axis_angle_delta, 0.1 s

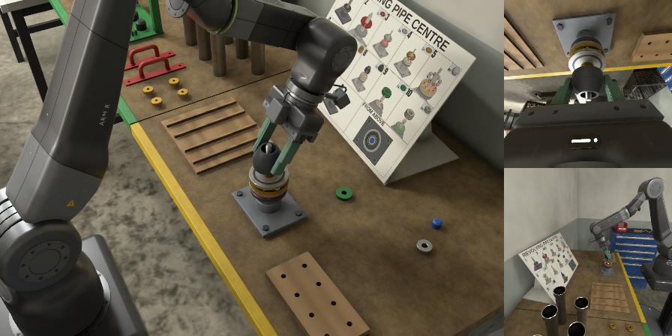R 482 29 136, -50 1 -87, 0 -100 -1, 57. Base. Camera 114 -599 809, 34 64 -69, 87 -48 -2

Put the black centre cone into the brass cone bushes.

position: 0.0 0.0 -0.4; gripper: 4.7
base: 0.0 0.0 0.0
